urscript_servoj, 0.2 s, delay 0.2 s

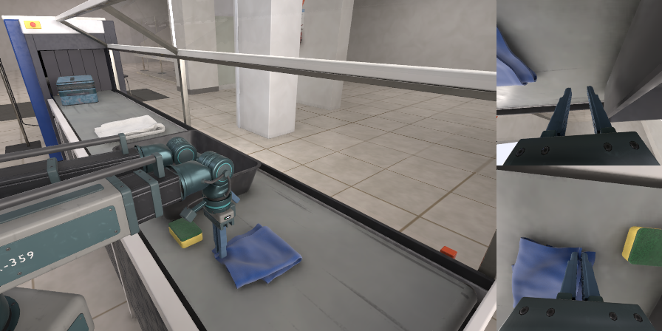R joints 39 31 30 0 -90 6, 409 -460 22, 0 0 -100, 71 71 0, 7. L joints -50 140 141 -3 -52 6, 595 -456 73, 43 -44 -78, 71 71 -1, 30. Torso joints 522. Camera -139 -611 529, 90 13 -42, 13 -99 -1
servoj([0.6768, 0.031, 0.030, -0.0033, -1.5673, 0.1063]) # right
rq_move(233) # right
servoj([-0.8666, 0.140, 0.141, -0.0567, -0.9027, 0.1026]) # left
rq_move(159) # left
set_torso([0.522])

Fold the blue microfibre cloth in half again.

rq_move(237) # right
set_torso([0.540])
